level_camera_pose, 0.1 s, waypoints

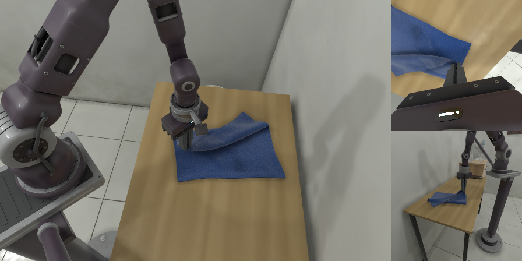R -8 650 398, 0 100 0, -76 0 -65, 5. Camera 1502, 3 83 56, 100 -3 0
R498662350500600500424500435005

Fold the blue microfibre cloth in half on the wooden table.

R497672339500600500425500434007
